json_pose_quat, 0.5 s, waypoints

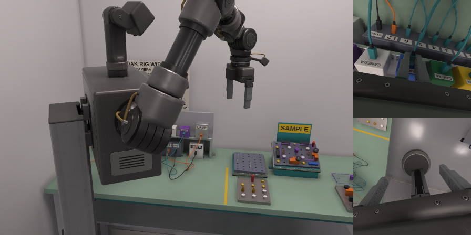R 455 -30 559, 0 0 -100, 0 -100 0, 110. L 372 719 170, 15 27 -95, -88 48 0, 12. Base. Camera -115 -999 883, 32 89 -33, 94 -34 0
{"right": {"position": [0.455, -0.030, 0.559], "rotation": [0.001, -1.000, 0.000, 0.000], "gripper": 0.110}, "left": {"position": [0.372, 0.719, 0.170], "rotation": [0.135, -0.504, 0.850, 0.078], "gripper": 0.012}, "base": [0.000, 0.000, 0.000]}

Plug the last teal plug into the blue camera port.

{"right": {"position": [0.456, -0.028, 0.559], "rotation": [0.000, -1.000, 0.000, 0.000]}, "left": {"position": [0.379, 0.733, 0.170], "rotation": [0.139, -0.503, 0.849, 0.081], "gripper": 0.000}}
